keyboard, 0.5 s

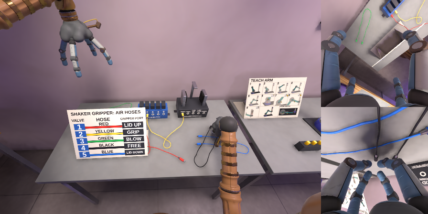R 410 727 542, 32 80 51, -29 -43 85, 29, tips 0 -24 179, 24 0 179, 0 25 178, -24 0 179. L -362 304 634, 0 100 0, 100 0 4, 195, tips 0 110 179, 110 0 179, 0 -110 179, -110 0 179. Base. Camera 781, 0 70 72, 100 0 0

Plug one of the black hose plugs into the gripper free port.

R> d2 f11 w3 x1
